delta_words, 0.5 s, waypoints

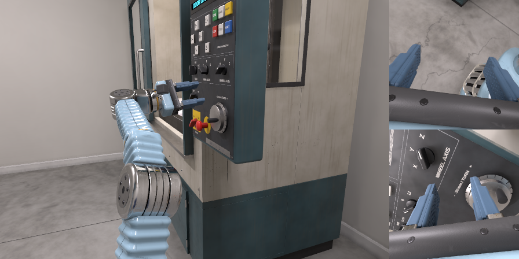R 6 69 796, 91 -9 41, 30 82 -49, 47. L -698 261 439, 48 64 60, 78 1 -63, 94. Camera 1227, 0 22 97, 100 2 0

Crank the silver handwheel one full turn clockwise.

R right 23 down 84 away 7 tipnear 2 cw 4 tipleft 5 L right 0 tipaway 0
